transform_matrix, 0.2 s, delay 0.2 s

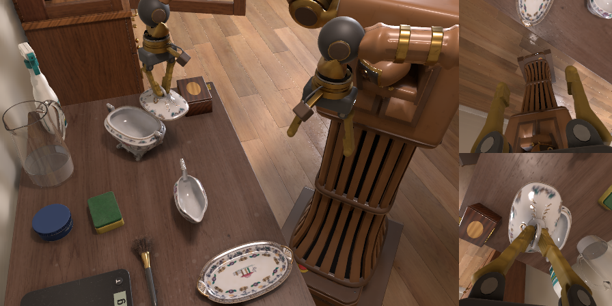R 345 -523 949, 6 -1 -100, 94 -35 6, 5. L 424 -72 1031, 0 0 -100, 0 -100 0, 100. Camera 1003 46 1542, -63 -35 -70, -48 88 0
right matrix: 0.345 0.937 0.062 0.345 0.939 -0.345 -0.009 -0.523 0.013 0.061 -0.998 0.949; gripper: 0.005
left matrix: 1.000 0.000 -0.001 0.424 0.000 -1.000 0.001 -0.072 -0.001 -0.001 -1.000 1.031; gripper: 0.100

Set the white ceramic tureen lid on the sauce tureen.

right matrix: 0.211 0.974 0.087 0.374 0.977 -0.211 -0.011 -0.563 0.008 0.088 -0.996 0.943; gripper: 0.000
left matrix: 1.000 0.000 -0.001 0.424 0.000 -1.000 0.001 -0.071 -0.001 -0.001 -1.000 1.031
